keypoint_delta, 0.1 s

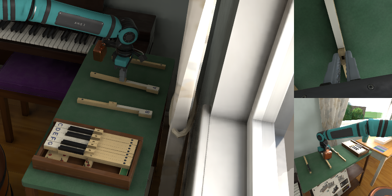R -3 1097 1413, 0 100 0, -27 0 -96, 12. Camera 1137, 6 65 76, 100 -9 0

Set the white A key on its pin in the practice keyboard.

R499460495498499492502499514
